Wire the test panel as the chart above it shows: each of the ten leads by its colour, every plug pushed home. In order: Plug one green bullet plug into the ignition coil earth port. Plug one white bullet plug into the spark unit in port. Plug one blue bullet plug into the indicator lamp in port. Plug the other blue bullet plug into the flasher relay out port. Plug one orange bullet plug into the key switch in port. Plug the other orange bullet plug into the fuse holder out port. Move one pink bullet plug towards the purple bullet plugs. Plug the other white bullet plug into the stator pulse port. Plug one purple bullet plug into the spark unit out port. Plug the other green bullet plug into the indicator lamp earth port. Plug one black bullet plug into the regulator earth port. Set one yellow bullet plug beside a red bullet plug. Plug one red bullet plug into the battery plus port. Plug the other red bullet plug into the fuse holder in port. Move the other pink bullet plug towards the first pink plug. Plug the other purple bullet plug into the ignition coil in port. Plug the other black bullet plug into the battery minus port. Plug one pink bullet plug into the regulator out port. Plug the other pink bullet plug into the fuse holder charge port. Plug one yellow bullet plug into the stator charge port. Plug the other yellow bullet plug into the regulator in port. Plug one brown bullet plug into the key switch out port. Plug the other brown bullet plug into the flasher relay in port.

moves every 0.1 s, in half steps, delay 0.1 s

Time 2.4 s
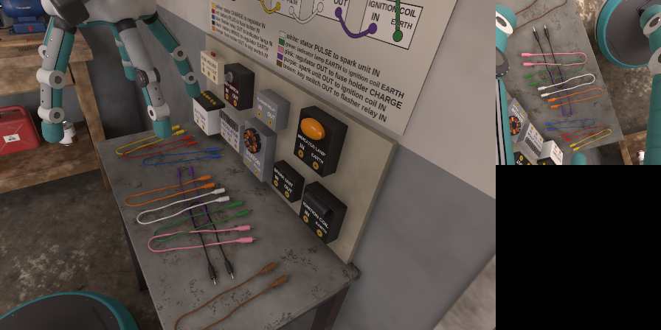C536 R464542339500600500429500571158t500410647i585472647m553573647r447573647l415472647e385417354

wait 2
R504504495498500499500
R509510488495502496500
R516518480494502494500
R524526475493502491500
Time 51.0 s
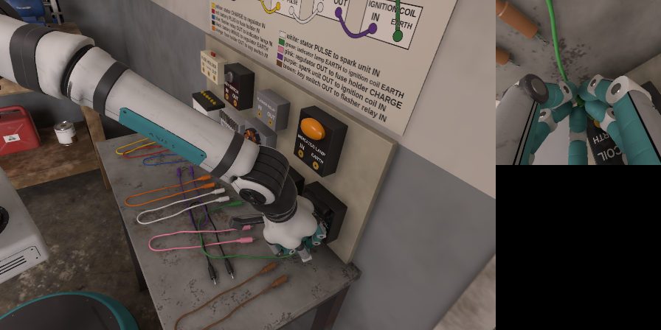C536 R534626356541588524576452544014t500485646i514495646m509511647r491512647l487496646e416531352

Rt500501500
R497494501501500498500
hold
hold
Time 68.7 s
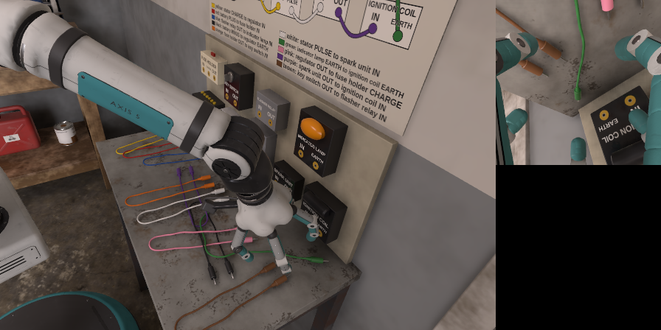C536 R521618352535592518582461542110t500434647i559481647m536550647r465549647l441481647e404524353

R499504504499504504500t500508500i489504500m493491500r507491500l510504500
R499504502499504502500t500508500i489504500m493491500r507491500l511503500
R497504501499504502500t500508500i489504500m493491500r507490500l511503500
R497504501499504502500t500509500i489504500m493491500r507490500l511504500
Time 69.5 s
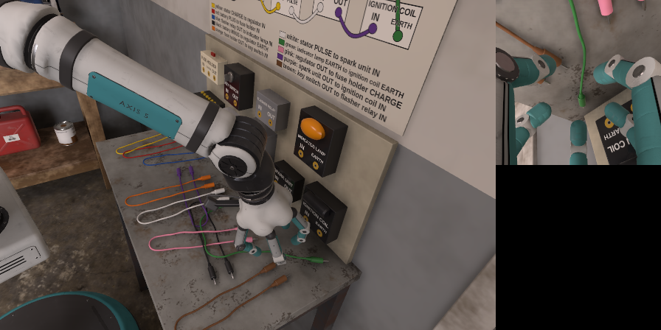C536 R521621353532594514586465537058t500456647i533489647m520528647r481527647l467489647e406524354

R498500499t500511500i489504500m493491500r506491500l511504500
Rt500511500i495502500m497496500r502496500l505501500
R498498499499502502500t500511501i495502500m497496500r502496500l505501500
Rt500511500i496501500m498497500l504501500
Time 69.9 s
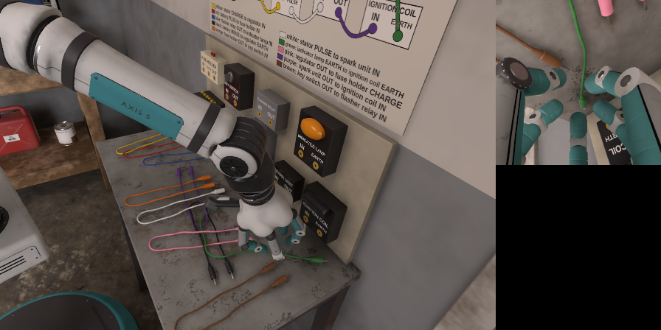C536 R521621353532594514586465536035t500470646i523493647m514519647r487518647l477493647e406525354

R499498502500500500500t500502499i494502498m496495498r504495498l506502498
Rt500500499i499500500m500499500r501500500l501501500
R499500502499502502500t500503500i499500500m500499500l500501500
R501502503499506504500t500508498i491503496m495493496r505493496l509503496
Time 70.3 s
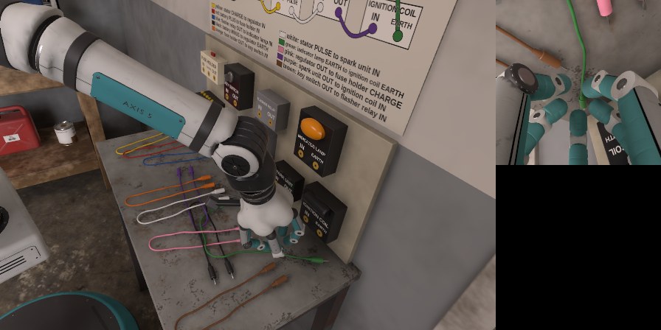C536 R521621353531594513587466536026t500475646i518494646m511516646r489515646l481494646e407525354

R504506506497510508500t500515493i481506488m488483488r512484488l520506488
R508508507496512511500t500499501i502499501m501502501r499501501l498499501
R510510508497514514500t500496503m505507504r495507504
R510510508497516514500
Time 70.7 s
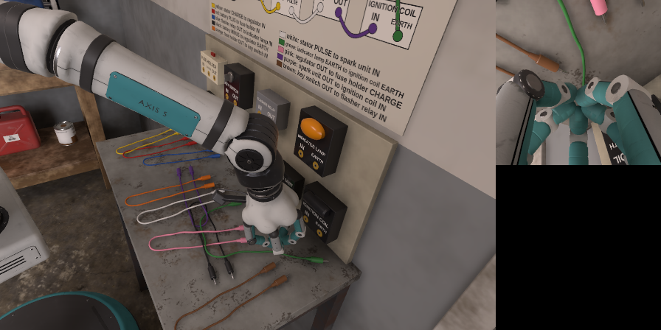C536 R522623355526596509592473530013t500483645i512495643m508511644r492511644l488495644e410527355

R509510510497516514500
R509510510497516514500
R509508510497516514500
R507508511495516513500
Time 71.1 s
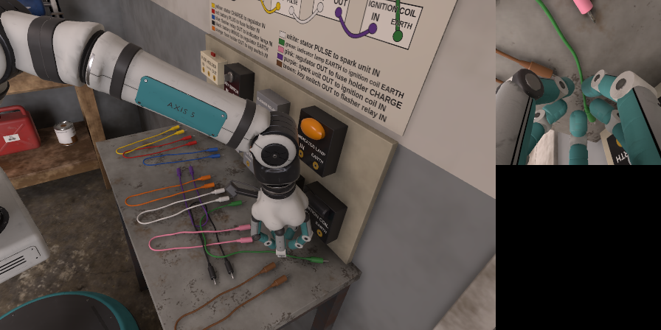C536 R525626357516599504597484518024t500480647i518494647m512516646r489516646l481494647e417532357

R507510509495516513500
R506514506498514512500
R503520503499510508500
R499522502
